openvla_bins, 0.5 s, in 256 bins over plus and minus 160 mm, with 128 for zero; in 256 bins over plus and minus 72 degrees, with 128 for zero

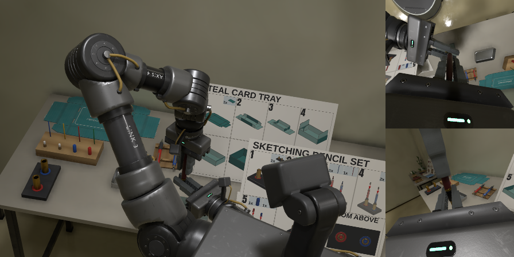R -34 139 1420, -71 -50 49, 69 -41 59, 10. L -21 103 1378, -8 76 65, -81 -43 40, 17. Base. Camera 1950, 9 -76 -65

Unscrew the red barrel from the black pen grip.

128 128 128 128 128 128 15 128 128 128 128 128 128 25 128 128 128
